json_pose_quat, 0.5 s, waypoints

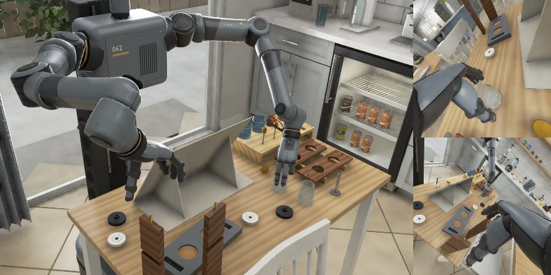R 638 -297 383, 0 0 -100, -14 99 0, 96, tips 17 -13 122, 29 106 123, 6 107 125, -18 107 121. L 536 332 68, -1 0 -100, -60 80 0, 83, tips 17 3 123, 28 -96 125, 6 -96 124, -13 -40 67. Base. Camera 1259 -703 937, -64 58 -51, 66 75 3
{"right": {"position": [0.638, -0.297, 0.383], "rotation": [0.001, 0.068, -0.998, 0.000], "gripper": 0.096, "thumb": [0.017, -0.013, 0.122], "index": [0.029, 0.106, 0.123], "middle": [0.006, 0.107, 0.125], "ring": [-0.018, 0.107, 0.121]}, "left": {"position": [0.536, 0.332, 0.068], "rotation": [0.004, 0.314, -0.949, -0.001], "gripper": 0.083, "thumb": [0.017, 0.003, 0.123], "index": [0.028, -0.096, 0.125], "middle": [0.006, -0.096, 0.124], "ring": [-0.013, -0.040, 0.067]}, "base": [0.000, 0.000, 0.000]}

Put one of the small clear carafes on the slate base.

{"right": {"index": [0.029, 0.106, 0.124]}, "left": {"position": [0.536, 0.332, 0.051], "rotation": [0.003, 0.315, -0.949, -0.001], "index": [0.029, -0.096, 0.125], "middle": [0.006, -0.097, 0.124]}}
